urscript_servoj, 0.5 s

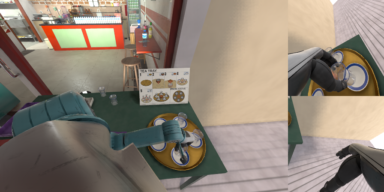R joints 4 31 -3 137 23 -95 24, 383 -277 211, 0 0 -100, 100 0 0, 96, tips 15 -12 123, 21 106 124, 4 106 125. L joints 6 18 -30 124 3 -85 25, 379 127 120, -4 1 -100, -98 20 4, 44, tips 15 -13 124, 21 -73 125, 4 -72 125. Torso joints 429. Base. Head 52 42. Camera 85 66 673, 46 59 -67, 79 -62 0
servoj([0.0624, 0.5487, -0.0497, 2.3916, 0.4023, -1.6571, 0.4238]) # right
rq_move(0) # right
set_thumb([0.015, -0.012, 0.123]) # right
set_index([0.021, 0.106, 0.124]) # right
set_middle([0.004, 0.106, 0.125]) # right
servoj([0.1034, 0.3069, -0.5224, 2.1641, 0.0571, -1.4860, 0.4292]) # left
rq_move(138) # left
set_thumb([0.015, -0.013, 0.124]) # left
set_index([0.021, -0.073, 0.125]) # left
set_middle([0.004, -0.072, 0.125]) # left
set_torso([0.429])
set_base([0.000, 0.000, 0.0000])
set_head([0.9077, 0.7333])

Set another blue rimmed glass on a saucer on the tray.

servoj([0.0614, 0.5486, -0.0488, 2.3921, 0.4031, -1.6566, 0.4237]) # right
servoj([0.1162, 0.2712, -0.5573, 2.0834, 0.0247, -1.4285, 0.4327]) # left
rq_move(176) # left
set_thumb([0.015, -0.022, 0.123]) # left
set_index([0.021, -0.067, 0.124]) # left
set_middle([0.004, -0.068, 0.124]) # left
set_base([0.000, 0.000, 0.0001])
